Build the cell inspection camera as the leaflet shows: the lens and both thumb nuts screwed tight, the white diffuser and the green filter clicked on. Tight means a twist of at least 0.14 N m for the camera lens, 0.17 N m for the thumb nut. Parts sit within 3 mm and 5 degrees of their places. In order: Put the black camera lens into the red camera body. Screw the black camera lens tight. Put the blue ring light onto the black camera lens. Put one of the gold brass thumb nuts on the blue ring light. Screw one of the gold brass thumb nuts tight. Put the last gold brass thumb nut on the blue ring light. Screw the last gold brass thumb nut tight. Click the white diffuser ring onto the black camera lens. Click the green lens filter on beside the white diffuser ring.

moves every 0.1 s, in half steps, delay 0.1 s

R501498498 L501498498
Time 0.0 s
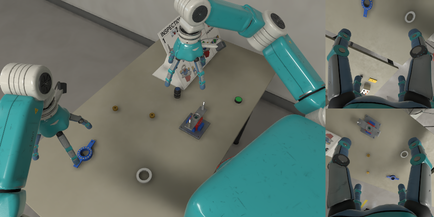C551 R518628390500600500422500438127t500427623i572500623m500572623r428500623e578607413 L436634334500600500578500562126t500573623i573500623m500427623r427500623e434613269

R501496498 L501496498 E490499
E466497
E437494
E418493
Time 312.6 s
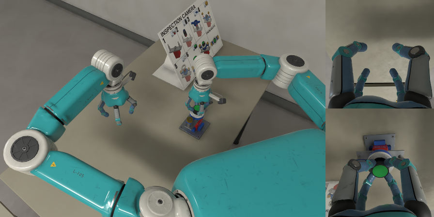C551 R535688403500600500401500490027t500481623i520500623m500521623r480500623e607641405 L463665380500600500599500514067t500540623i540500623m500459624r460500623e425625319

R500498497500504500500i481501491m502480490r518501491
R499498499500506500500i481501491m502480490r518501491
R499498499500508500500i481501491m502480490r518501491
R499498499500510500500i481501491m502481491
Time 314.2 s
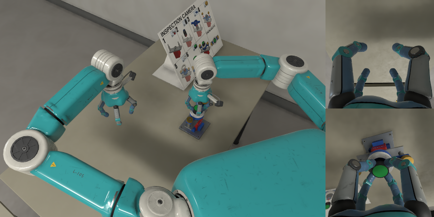C551 R535688403501600500400501509027t500481623i520500623m500521623r480500623e607641405 L463664380500600500599500514067t500540623i540500623m500459624r460500623e425625319

R500498500500512500500m502480491
R501498499500512500500m502480491
R499498499500510500500m502480491e500494500
R499498499500510500500m502480490
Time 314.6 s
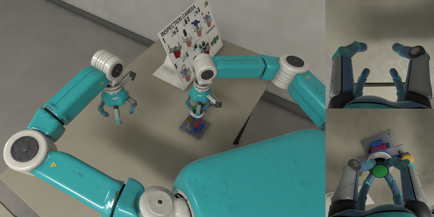C551 R535688403500600500401501517028t500481623i520500623m500521623r480500623e607641405 L463664380500600500599500514067t500540623i540500623m500459624r460500623e425625319

R499498499501508501500m502480490r518500492
R499498499501506501500m502480490
R500498500500504500500m502481491
R499498499500504500500m502481491
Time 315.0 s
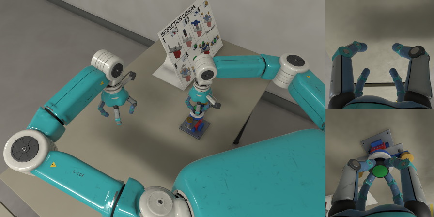C551 R535688403500600500402500522027t500481623i520500623m500521623r480500623e607640405 L463664380500600500599500514067t500540623i540500623m500459624r460500623e425625319

R499498499500504500500m502481490
R500498500500504500500m502481490
R500498500500508500500m502481490
R500498500500510500500m502481491
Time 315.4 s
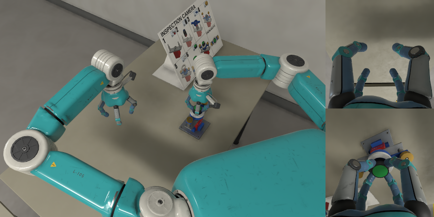C551 R535688403501600500403500525027t500481623i520500623m500521623r480500623e607640405 L463664380500600500599500514067t500540623i540500623m500459624r460500623e425625319

R499498499500510500500m502481491
R499498499500512500500m502481491
R499498499500512500500m502481491
R500498500500510500500m502481491
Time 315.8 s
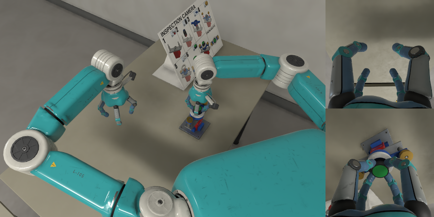C551 R535688403501600500405501532027t500481623i520500623m500521623r480500623e606641405 L463664380500600500599500514067t500540623i540500623m500459624r460500623e425625319

R500498500501508501500m502481491
R500498500501506501500m502481491
R500498500500504500500m502481491
R500498500500504500500i481500490m502481491
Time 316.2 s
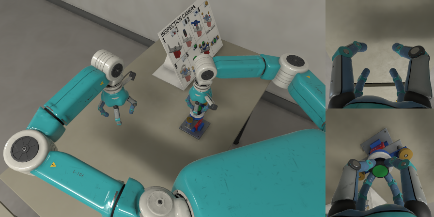C551 R535688403500600500407500537027t500481623i520500623m500521623r480500623e607641405 L463664380500600500599500514067t500540623i540500623m500459624r460500623e425625319

R499496499500504500500m502481491
R500496500500504500500m502481491
R500498500500508500500m502481491
R500498500500510500500m502481491
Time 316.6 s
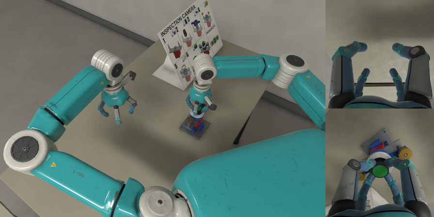C551 R535688403501600500408501540027t500481623i520500623m500521623r480500623e607641405 L463664380500600500599500514067t500540623i540500623m500459624r460500623e425625319

R500498500500510500500m502481491
R500498500500512500500m502481491
R500498500501512501500m502481491
R500498500501510501500m502481491
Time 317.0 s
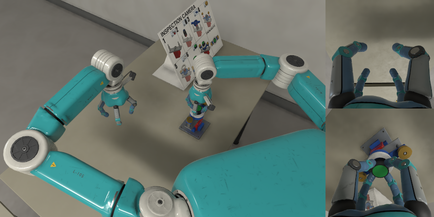C551 R535688403501600500412501547028t500481623i520500623m500521623r480500623e607641405 L463664380500600500599500514067t500540623i540500623m500459624r460500623e425625319

R500498500500508500500m502481491
R500498500500506500500m502481491
R500498500500504500500m502481491
R500498500500504500500m502481491
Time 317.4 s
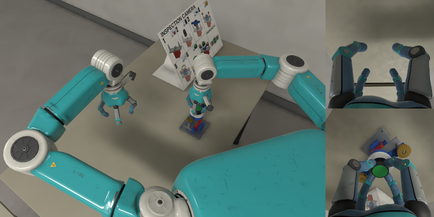C551 R535688403501600500414500551027t500481623i520500623m500521623r480500623e607641405 L463664380500600500599500514067t500540623i540500623m500459624r460500623e425625319

R500498500500504500500m502481491
R500498500500506500500m502481491
R500498500500508500500m502481491
R500498500500510500500m502481491
